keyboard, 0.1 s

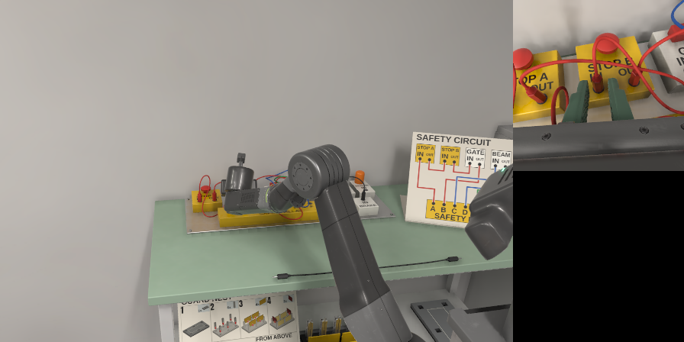R -49 664 1283, -5 60 80, 100 0 6, 23. Base. Camera 1575, 1 41 91, 100 -2 0

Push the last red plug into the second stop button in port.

> r15 s11 e1 j1
